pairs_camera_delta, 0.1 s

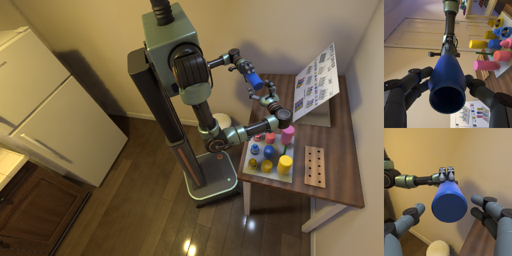R 344 -214 968, -23 -74 63, 95 -32 -3, 74, tips 0 -46 145, 12 45 147, -12 45 146. L 322 -280 1024, 25 73 -64, 23 60 77, 48, tips 0 33 146, 12 -31 147, -12 -32 147. Base. Camera 994, -23 -60 -77

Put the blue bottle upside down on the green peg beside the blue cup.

R: position x=-4 y=-14 z=+12 rotation rx=-0.1 ry=+0.0 rz=+0.0 grip=+1 thumb thumb_x=+0 thumb_y=+0 thumb_z=+0 index index_x=+0 index_y=+1 index_z=+0 middle middle_x=+0 middle_y=+1 middle_z=+0 | L: position x=+0 y=+0 z=+0 grip=-15 thumb thumb_x=+0 thumb_y=-17 thumb_z=-3 index index_x=+0 index_y=+13 index_z=-3 middle middle_x=+0 middle_y=+14 middle_z=-3 | base forward=+0 left=+0 turn_left=+0.0
